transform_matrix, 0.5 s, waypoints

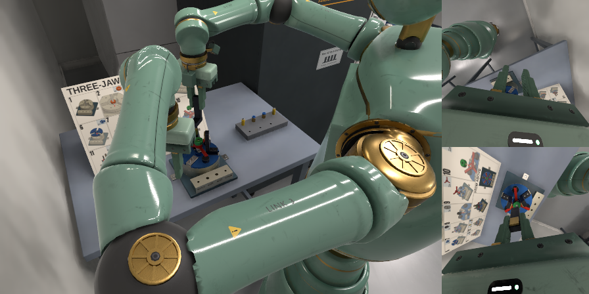R 494 -13 250, -1 -1 -100, -100 -5 1, 19. L 400 263 277, -1 0 -100, 96 28 -1, 28. Base. Camera 136 562 685, 33 -67 -67, -90 -44 0
right matrix: 0.048 -0.999 -0.007 0.494 -0.999 -0.048 -0.006 -0.013 0.005 0.007 -1.000 0.250; gripper: 0.019
left matrix: -0.279 0.960 -0.012 0.400 0.960 0.279 0.001 0.263 0.004 -0.012 -1.000 0.277; gripper: 0.028
base: 0.000 0.000 0.000

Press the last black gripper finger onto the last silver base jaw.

right matrix: -0.077 -0.997 0.002 0.495 -0.997 0.077 -0.001 0.031 0.001 -0.002 -1.000 0.163; gripper: 0.000
left matrix: -0.279 0.960 -0.012 0.400 0.960 0.279 0.000 0.263 0.003 -0.012 -1.000 0.277
